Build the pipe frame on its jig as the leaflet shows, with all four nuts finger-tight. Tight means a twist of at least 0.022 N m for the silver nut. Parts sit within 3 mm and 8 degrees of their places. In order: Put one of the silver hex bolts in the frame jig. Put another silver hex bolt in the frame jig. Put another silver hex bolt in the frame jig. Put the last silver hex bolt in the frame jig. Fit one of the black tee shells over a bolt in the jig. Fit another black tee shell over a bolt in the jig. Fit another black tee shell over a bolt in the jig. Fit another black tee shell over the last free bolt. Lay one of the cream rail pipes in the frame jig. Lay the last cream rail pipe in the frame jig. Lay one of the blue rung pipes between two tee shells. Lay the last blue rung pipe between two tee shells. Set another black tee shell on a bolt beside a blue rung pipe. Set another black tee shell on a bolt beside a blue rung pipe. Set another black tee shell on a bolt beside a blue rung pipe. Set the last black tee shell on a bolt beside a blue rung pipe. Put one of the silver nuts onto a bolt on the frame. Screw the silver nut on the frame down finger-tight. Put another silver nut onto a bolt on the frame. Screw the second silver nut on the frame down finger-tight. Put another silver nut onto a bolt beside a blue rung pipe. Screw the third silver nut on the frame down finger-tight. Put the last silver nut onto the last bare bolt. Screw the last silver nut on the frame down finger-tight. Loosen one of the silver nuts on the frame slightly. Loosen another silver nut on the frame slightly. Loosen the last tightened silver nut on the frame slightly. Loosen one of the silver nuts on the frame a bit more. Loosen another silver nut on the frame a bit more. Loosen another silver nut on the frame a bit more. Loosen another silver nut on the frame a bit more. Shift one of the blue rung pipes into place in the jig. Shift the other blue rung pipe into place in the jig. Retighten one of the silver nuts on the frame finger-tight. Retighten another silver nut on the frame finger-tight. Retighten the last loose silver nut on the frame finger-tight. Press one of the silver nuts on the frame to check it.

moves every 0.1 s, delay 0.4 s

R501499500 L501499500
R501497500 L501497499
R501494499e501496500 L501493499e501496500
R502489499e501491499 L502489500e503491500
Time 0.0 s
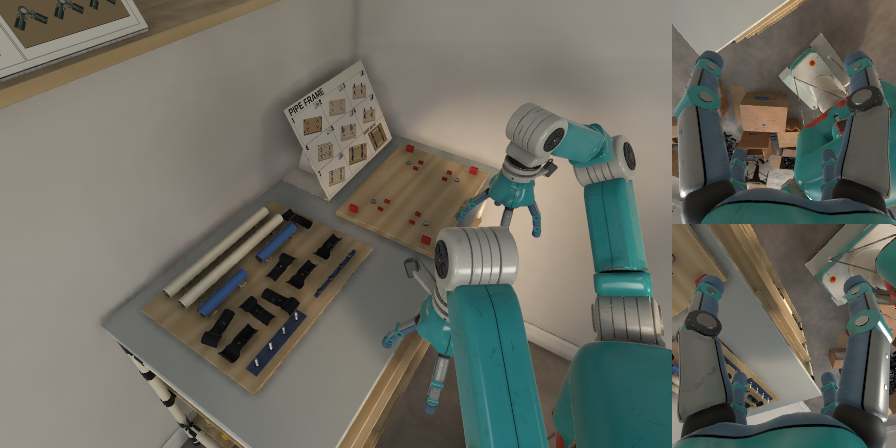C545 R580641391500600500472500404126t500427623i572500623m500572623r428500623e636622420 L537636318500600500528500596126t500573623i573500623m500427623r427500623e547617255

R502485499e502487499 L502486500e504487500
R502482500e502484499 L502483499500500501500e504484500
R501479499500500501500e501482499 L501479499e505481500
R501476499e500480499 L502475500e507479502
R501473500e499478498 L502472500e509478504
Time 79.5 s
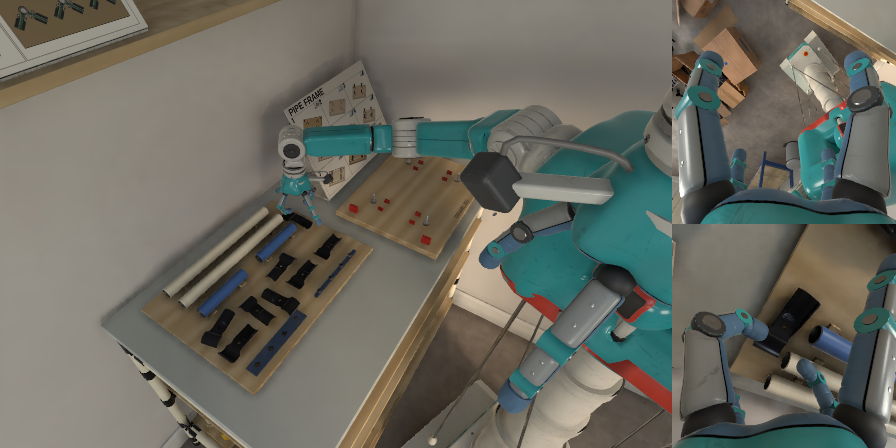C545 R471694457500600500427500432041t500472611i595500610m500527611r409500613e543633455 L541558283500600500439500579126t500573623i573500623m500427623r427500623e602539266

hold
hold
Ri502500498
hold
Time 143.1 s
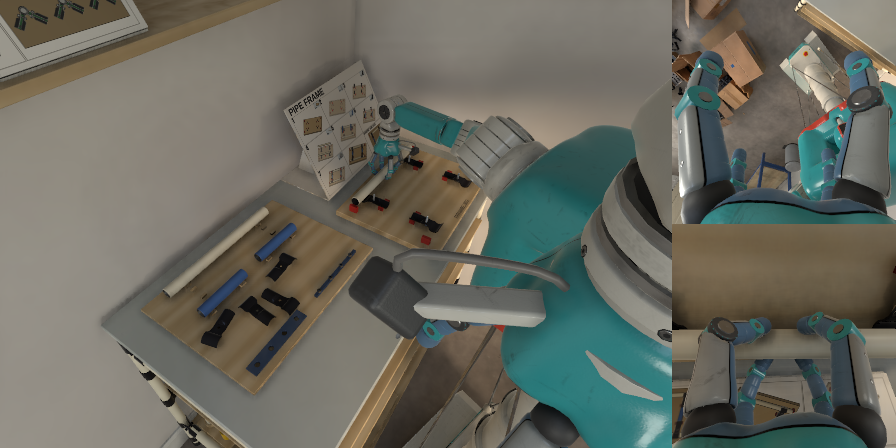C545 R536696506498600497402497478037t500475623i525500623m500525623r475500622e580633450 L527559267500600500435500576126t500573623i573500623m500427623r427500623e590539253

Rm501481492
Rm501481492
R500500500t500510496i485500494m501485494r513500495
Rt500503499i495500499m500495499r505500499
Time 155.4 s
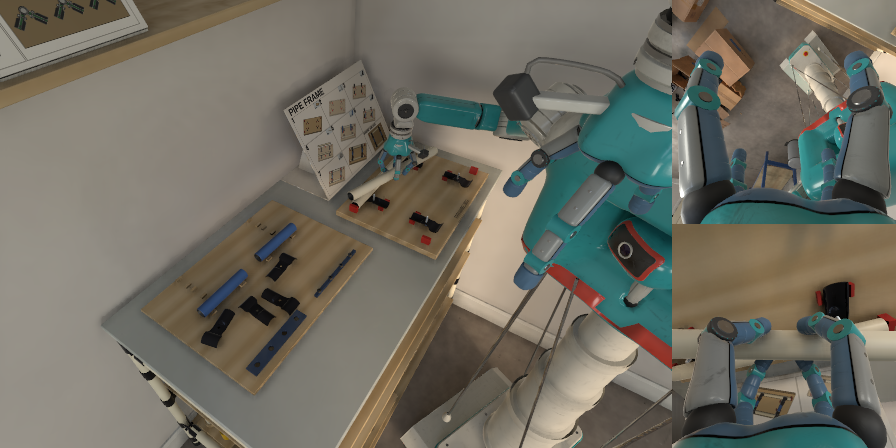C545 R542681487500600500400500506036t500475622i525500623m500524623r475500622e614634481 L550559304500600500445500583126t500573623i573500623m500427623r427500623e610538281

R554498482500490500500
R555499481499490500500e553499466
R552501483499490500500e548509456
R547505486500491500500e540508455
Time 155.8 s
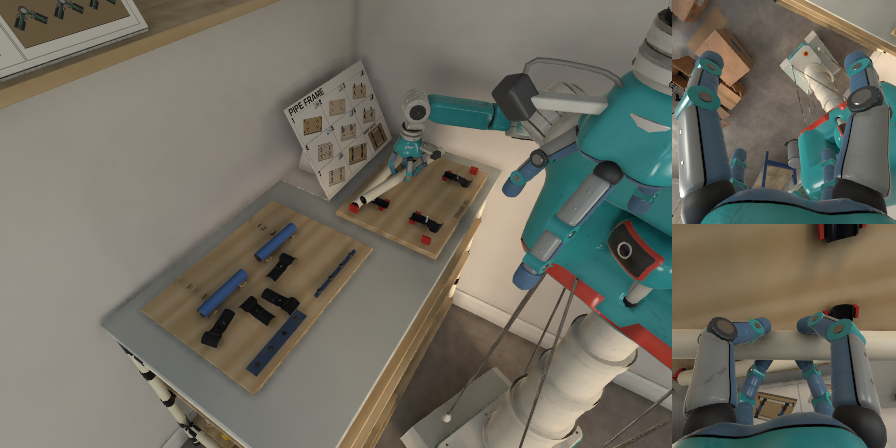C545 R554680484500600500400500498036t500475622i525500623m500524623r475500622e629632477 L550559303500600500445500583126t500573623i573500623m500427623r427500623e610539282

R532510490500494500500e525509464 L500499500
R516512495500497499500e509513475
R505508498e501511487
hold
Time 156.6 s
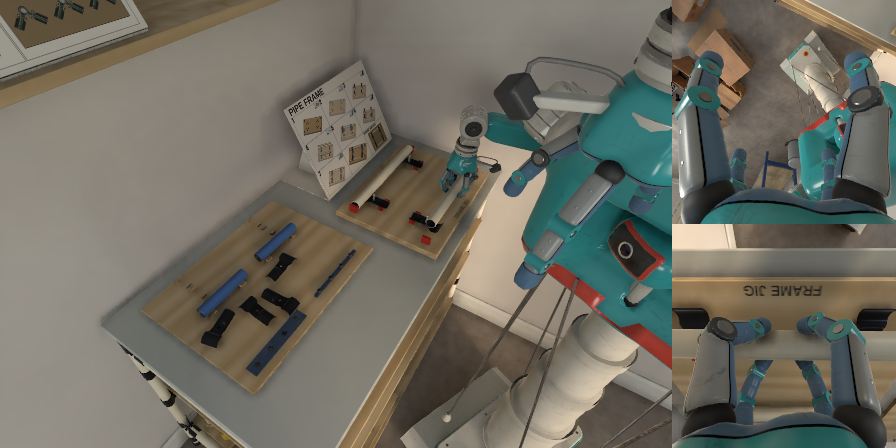C545 R584686475500600500402500478036t500475622i525500623m500524623r475500622e653637453 L550559303500600500445500584126t500573623i573500623m500427623r427500623e610539281

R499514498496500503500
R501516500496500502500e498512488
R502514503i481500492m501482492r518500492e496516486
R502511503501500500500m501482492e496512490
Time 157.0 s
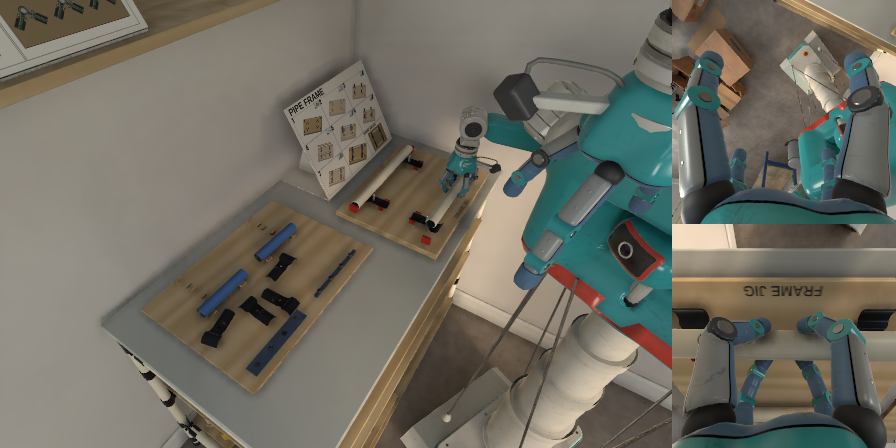C545 R584686475500600500402500478036t500475622i525500623m500524623r475500622e653637453 L550559303500600500445500583126t500573623i573500623m500427623r427500623e610539281

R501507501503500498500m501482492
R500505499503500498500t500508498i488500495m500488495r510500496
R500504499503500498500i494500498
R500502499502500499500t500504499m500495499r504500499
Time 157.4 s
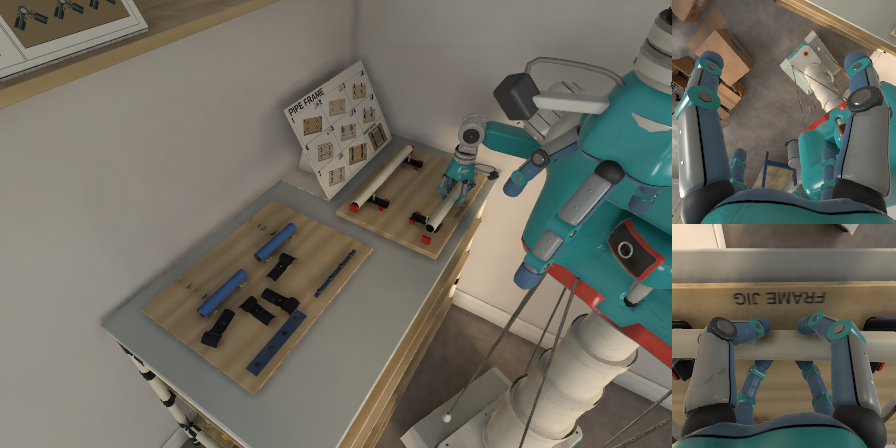C545 R584694475497600495402496478033t500476622i523500622m500522622r477500622e652643448 L550559303500600500445500583126t500573623i573500623m500427623r427500623e610539281

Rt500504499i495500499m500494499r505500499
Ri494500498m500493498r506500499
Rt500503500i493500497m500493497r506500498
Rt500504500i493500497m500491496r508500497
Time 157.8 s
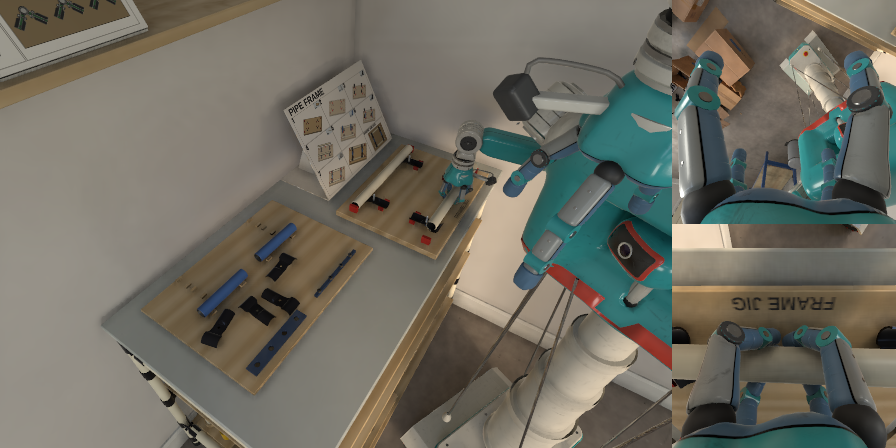C545 R584697475500600500402500478006t500488618i507500616m500507616r491500616e651644447 L550559303500600500445500583126t500573623i573500623m500427623r427500623e610539282

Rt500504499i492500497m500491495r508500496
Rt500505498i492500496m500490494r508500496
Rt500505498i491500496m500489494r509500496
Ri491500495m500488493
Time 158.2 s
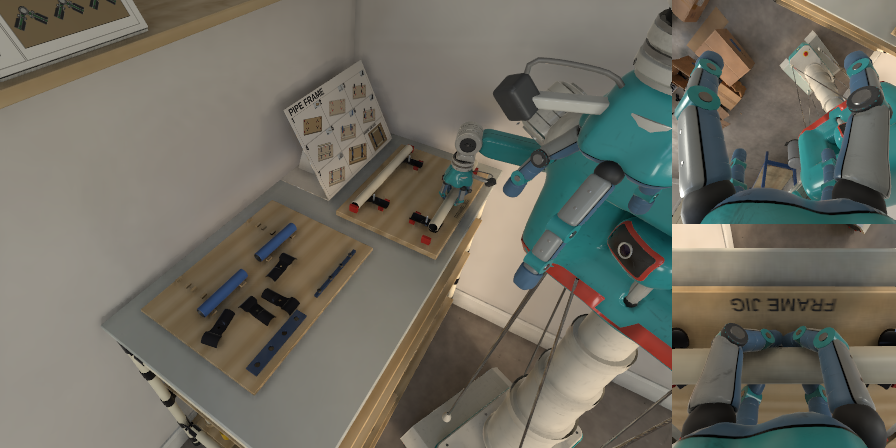C545 R584697475500600500402500478004t500489618i506500617m500507618r492500617e651644447 L550559303500600500445500583126t500573623i573500623m500427623r427500623e610539282

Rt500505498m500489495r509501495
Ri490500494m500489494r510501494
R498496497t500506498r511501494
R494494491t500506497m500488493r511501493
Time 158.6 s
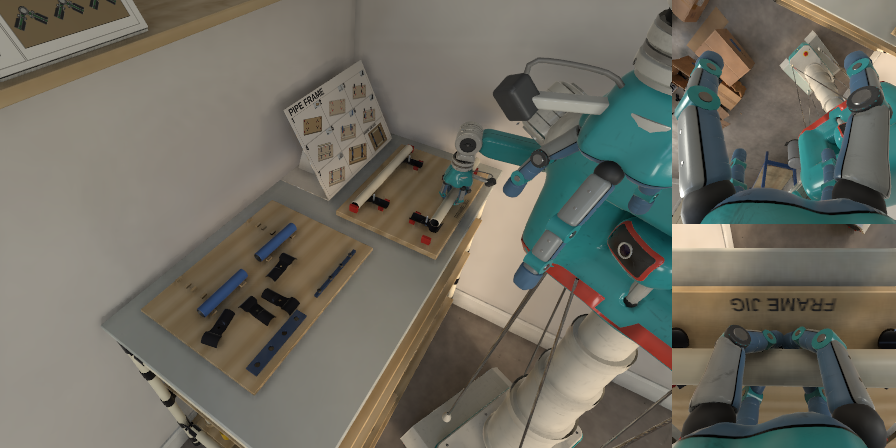C545 R584697475500600500402500478002t500491619i506500618m500507618r493500618e651644447 L550559303500600500445500583126t500573623i573500623m500427623r427500623e610539282

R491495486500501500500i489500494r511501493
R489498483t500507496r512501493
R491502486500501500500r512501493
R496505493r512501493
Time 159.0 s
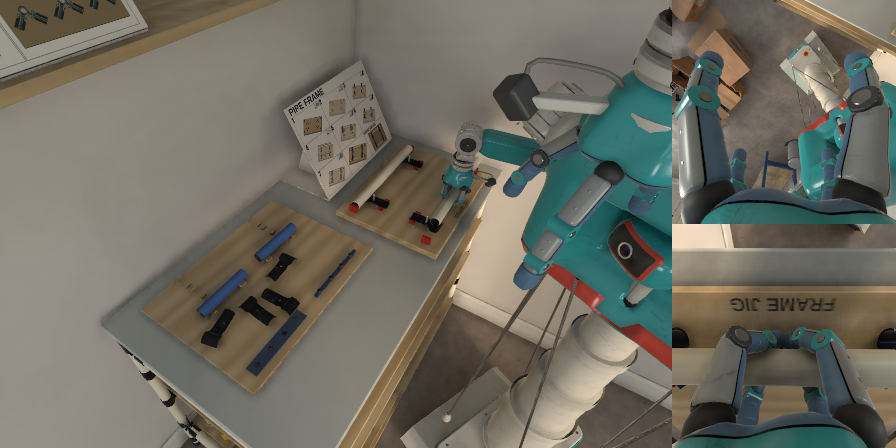C545 R584697474500600500402500478002t500491620i506500619m500507619r493500618e651644447 L550559303500600500445500583126t500573623i573500623m500427623r427500623e610539282

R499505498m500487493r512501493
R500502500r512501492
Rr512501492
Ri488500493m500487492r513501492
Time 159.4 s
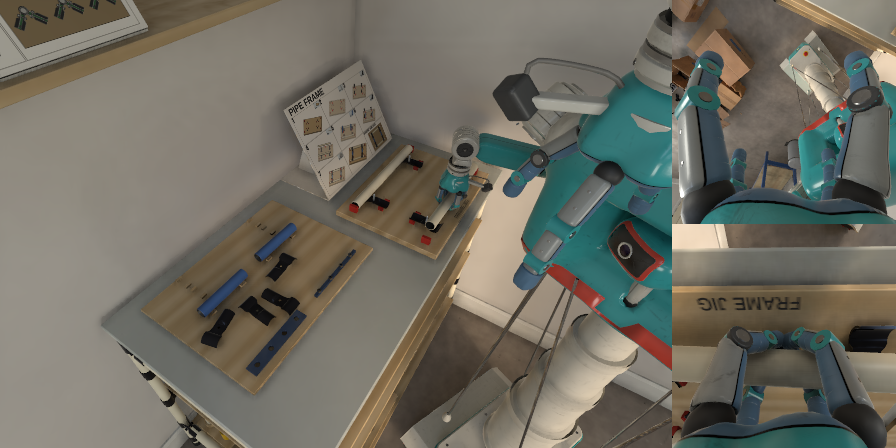C545 R580697467500600500402500479002t500492620i505500619m500507619r494500619e649647446 L550559303500600500445500583126t500573623i573500623m500427623r427500623e610539282

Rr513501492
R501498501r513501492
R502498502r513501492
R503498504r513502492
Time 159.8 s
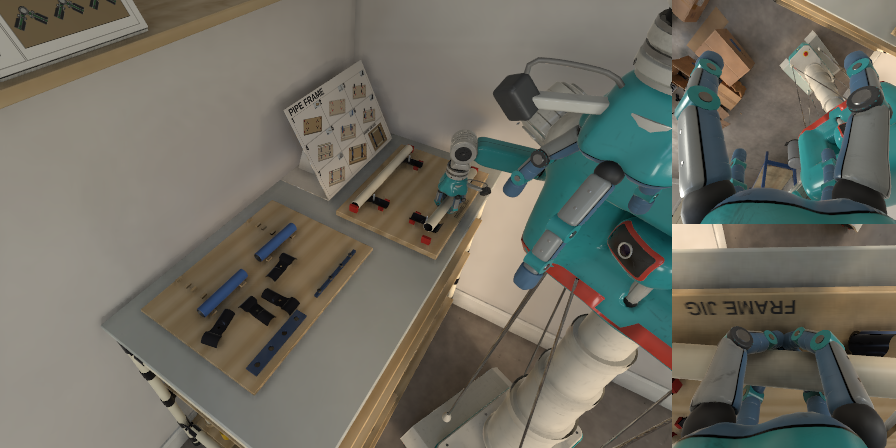C545 R580699467500600500402500480001t500492620i506500619m500506620r494500619e649647445 L550559303500600500445500583126t500573623i573500623m500427623r427500623e610539282

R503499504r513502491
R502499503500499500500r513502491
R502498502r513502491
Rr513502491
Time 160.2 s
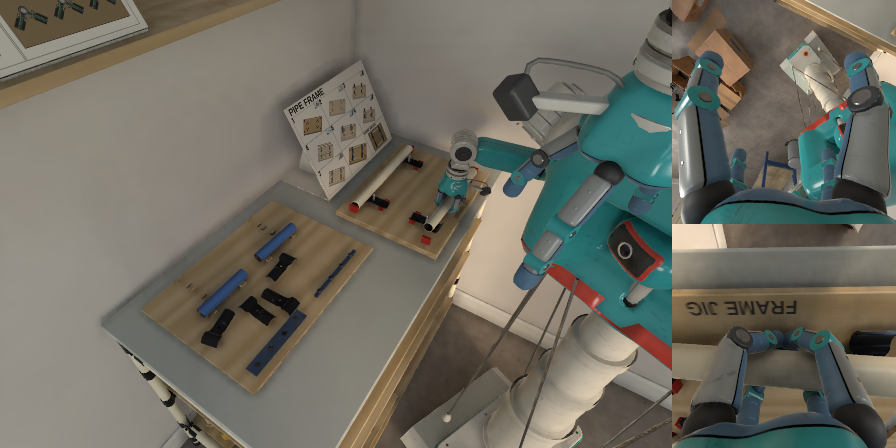C545 R580699468500600500402500480001t500492620i505500619m500506620r494500619e649647445 L550559303500600500445500583126t500573623i573500623m500427623r427500623e610539282

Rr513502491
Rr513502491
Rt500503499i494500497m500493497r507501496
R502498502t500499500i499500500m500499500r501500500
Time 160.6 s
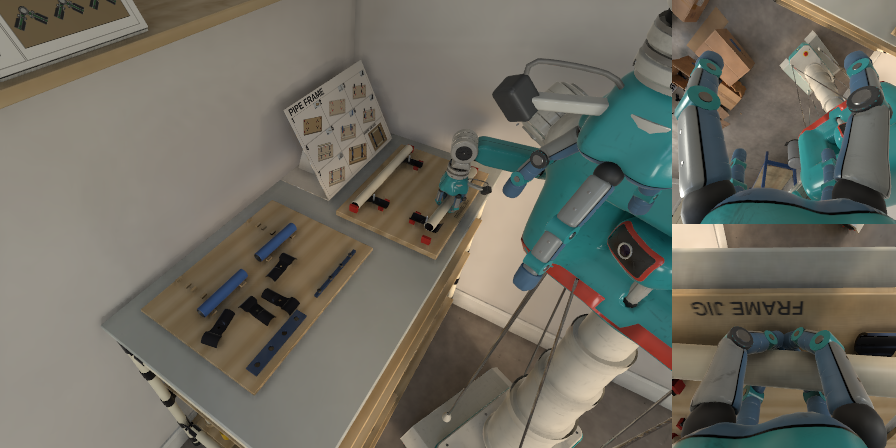C545 R580699469500600500402500479001t500492620i505500619m500506620r494500618e649647446 L550559303500600500445500583126t500573623i573500623m500427623r427500623e610539282

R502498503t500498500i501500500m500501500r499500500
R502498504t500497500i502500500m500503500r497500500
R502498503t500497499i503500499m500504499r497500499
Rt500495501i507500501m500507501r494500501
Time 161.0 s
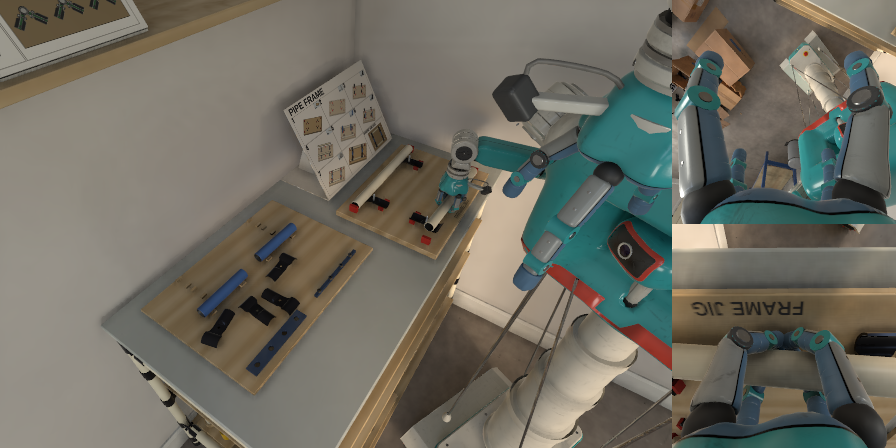C545 R580699469500600500402500479002t500491620i506500620m500507620r494500619e649647446 L550559303500600500445500583126t500573623i573500623m500427623r427500623e610539282

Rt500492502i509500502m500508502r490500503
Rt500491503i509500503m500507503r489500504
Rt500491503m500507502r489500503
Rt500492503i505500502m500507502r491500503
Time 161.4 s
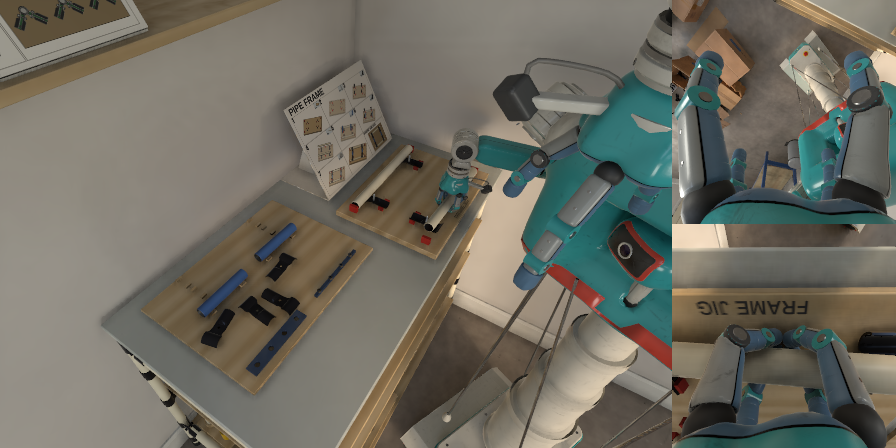C545 R581699470500600500402500479010t500487620i509500620m500510620r490500619e650646446 L550559303500600500445500583126t500573623i573500623m500427623r427500623e610539282

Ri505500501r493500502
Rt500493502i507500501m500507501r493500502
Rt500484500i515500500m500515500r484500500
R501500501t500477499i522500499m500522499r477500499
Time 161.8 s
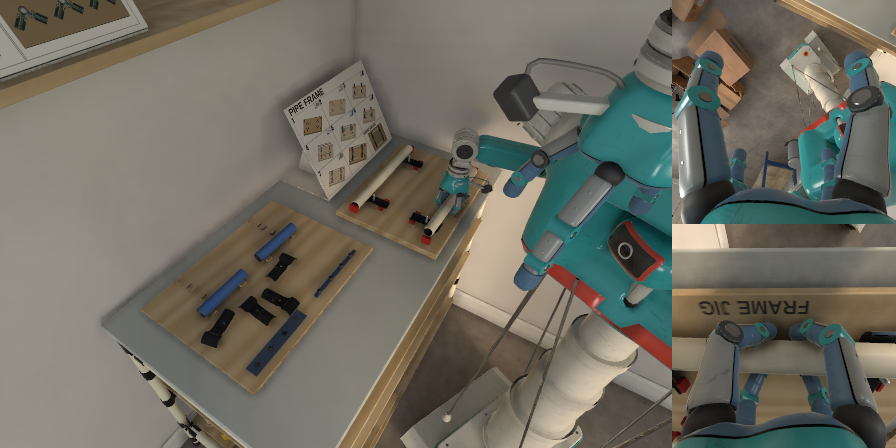C545 R581699470500600500402500479024t500480622i517500622m500517622r480500622e650646446 L550559303500600500445500583126t500573623i573500623m500427623r427500623e610539282

Rt500478499i521500499m500521499r477500499
R500499501t500491499i517500499m500517499r483500499
Rt500505500i510500499
Rt500509500i498500500m500497500r501500500
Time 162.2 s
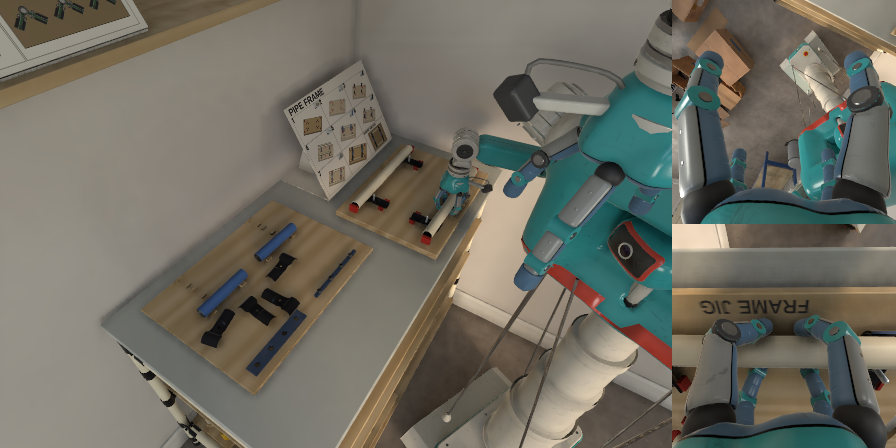C545 R581699470500600500402500479044t500469623i527500623m500527623r471500623e650646446 L550559303500600500445500583126t500573623i573500623m500427623r427500623e610539282

Rt500508501i492500501m500491501r510500501
Ri491500501r512500501
Rm500494501r510500501
Rt500506499i493500499m500493499r508500499
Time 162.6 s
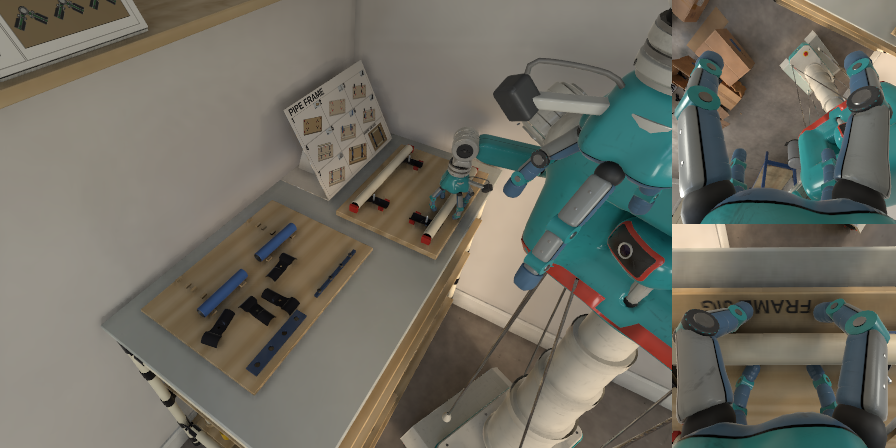C545 R581699470500600500402500479074t500458623i546500622m500546622r452500622e650646446 L550559303500600500445500583126t500573623i573500623m500427623r427500623e610539282

Rt500516495i478500493m500477493r522500494
R501492500t500499500i499500500m500499500r502500500
R500480500m500505501r496500501
R499469500t500490502i511500503m500511503r490500503e499494509
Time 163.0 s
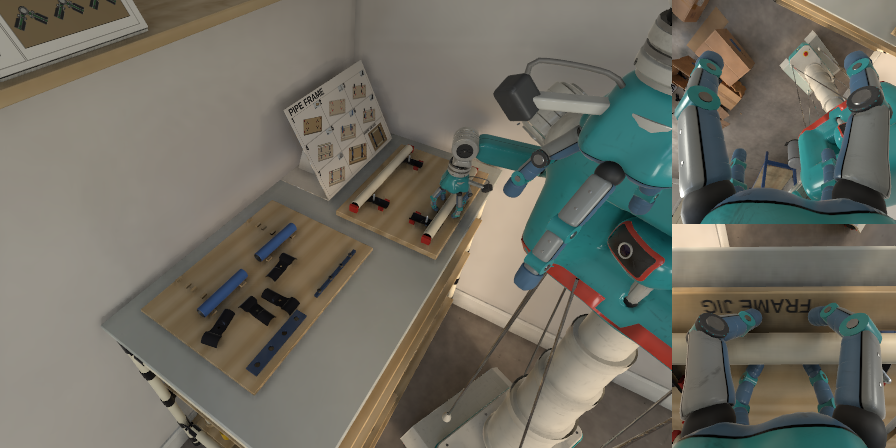C545 R581699470500600500402500479059t500464624i537500623m500537623r462500623e650646446 L550559303500600500445500583126t500573623i573500623m500427623r427500623e610539282

R497464499m500506501r495500501e497494512
R483468495500501500500t500499500i502500500m500502500e484501519
R463475490e467505534
R447482486500501500500e453498550
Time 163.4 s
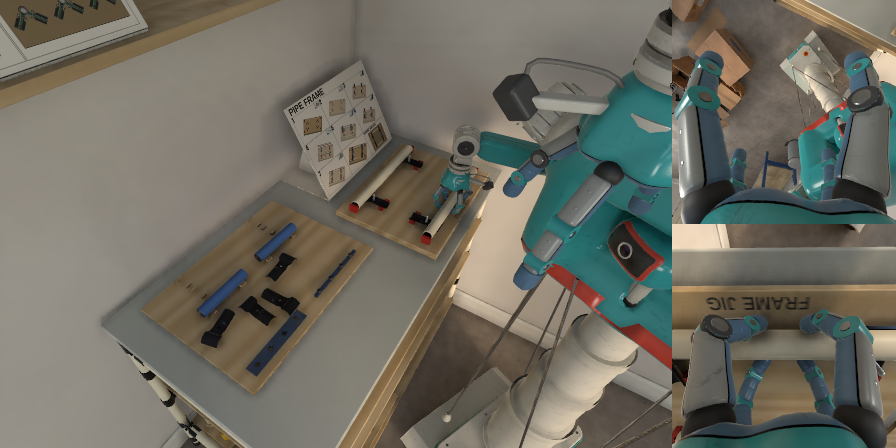C545 R581693470500600500402500479053t500466623i532500622m500532623r467500623e650644448 L550559303500600500445500583126t500573623i573500623m500427623r427500623e610539282

R439487484500502500500e443488557
R438491483e435481553
R437493482499502500500e430476545
R436494481499503500500e426471536
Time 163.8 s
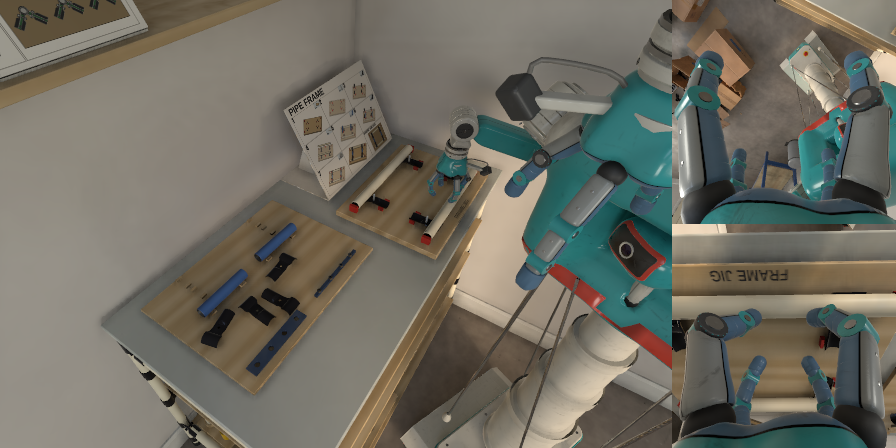C545 R570681467500600500402500480058t500464623i536500623m500536623r464500623e637644463 L550559303500600500445500583126t500573623i573500623m500427623r427500623e610539281

R436495481e426470525
R437496482500502501500e429483509
R438496482500502501500
R438498483500502501500
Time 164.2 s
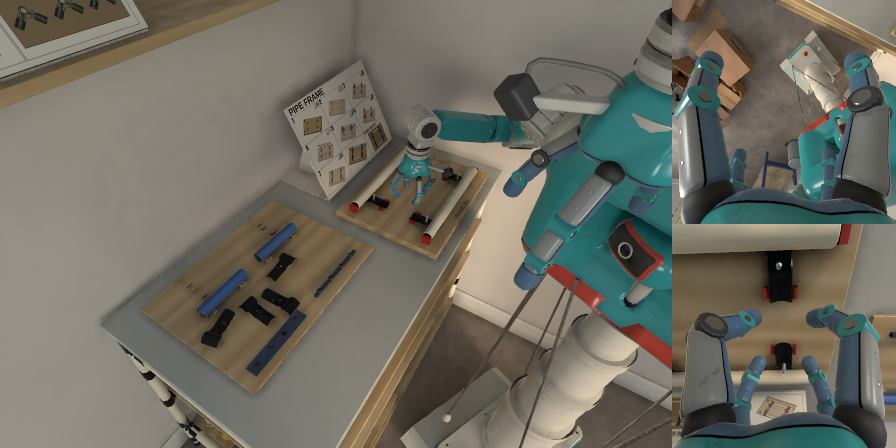C545 R542678458501600500402501483058t500464623i536500623m500536623r464500623e605634483 L550559303500600500445500583126t500573623i573500623m500427623r427500623e610538281

R437500483500502501500
R437502483500502501500
R438503482
R439503482500501501500
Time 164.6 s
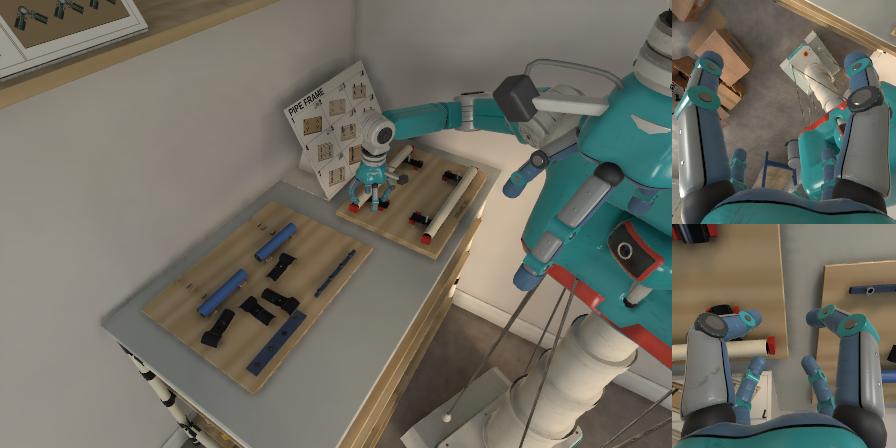C545 R514677449501600500401501486058t500464623i536500623m500536623r464500623e575630481 L550559303500600500445500583126t500573623i573500623m500427623r427500623e610539282

R441503483500502501500
R451502486
R466501489500501501500
R481500493
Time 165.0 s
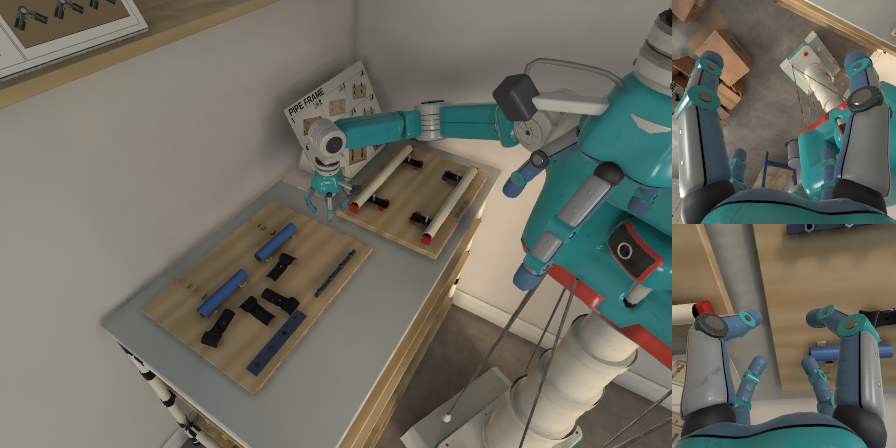C545 R486679441501600500401501489058t500464623i536500623m500536623r464500623e550630467 L550559303500600500445500583126t500573623i573500623m500427623r427500623e610539282

hold
R500499500
hold
hold
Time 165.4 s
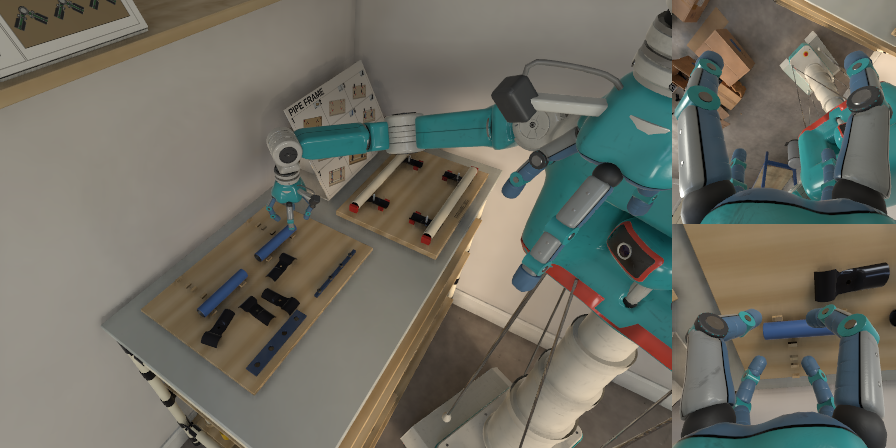C545 R467680435500600500400500491058t500464623i536500623m500536623r464500623e537629454 L550559303500600500445500583126t500573623i573500623m500427623r427500623e610539282

hold
B501500501
B510500505
B524500513
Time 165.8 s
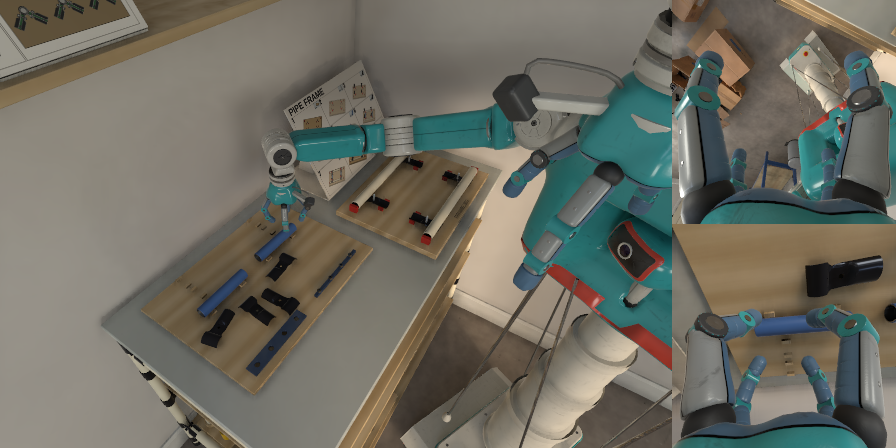C545 R467681435500600501400500491058t500464623i536500623m500536623r464500623e537629453 L550559303500600500445500583126t500573623i573500623m500427623r427500623e610539282

R497499497500500499500 B537500515
B547499518
B551499522
R501499500 B550500524
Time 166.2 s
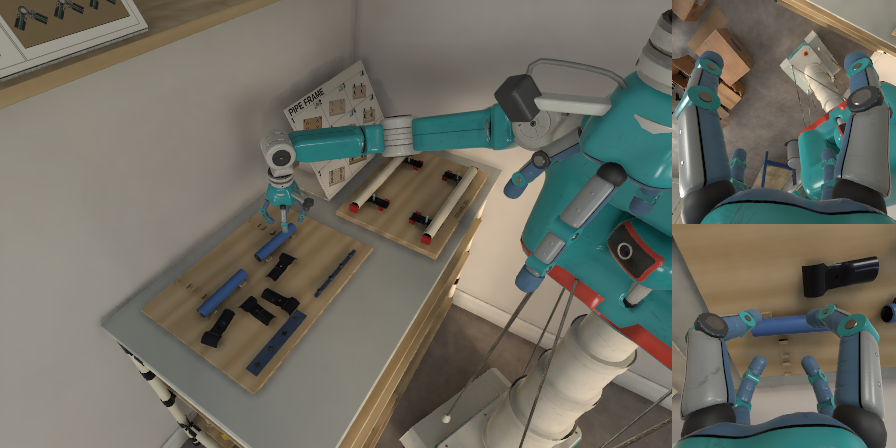C545 R463680430499600500401499489058t500464623i536500623m500536623r464500623e530629447 L550558301500600500443500582126t500573623i573500623m500427623r427500623e608539278

R502497500 B543501520
R502497501 B531501511
B516502499
hold
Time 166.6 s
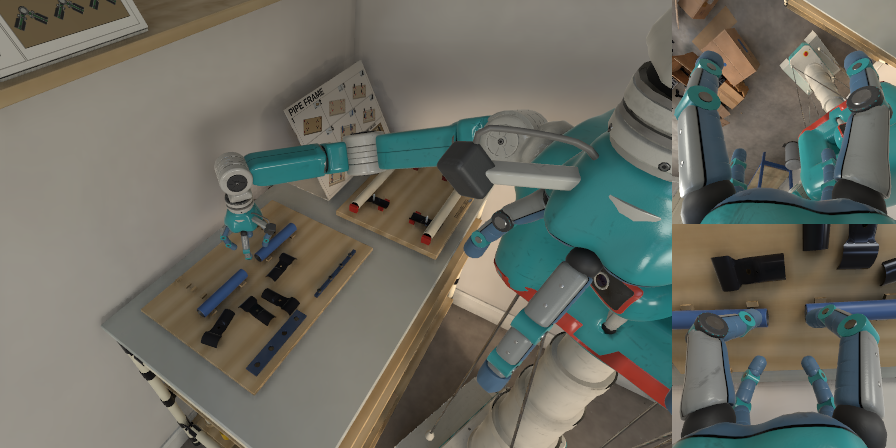C545 R440681404500600500402500482058t500464623i536500623m500536623r464500623e505629426 L535559281501600500437500578126t500573623i573500623m500427623r427500623e597539263

hold
hold
hold
hold
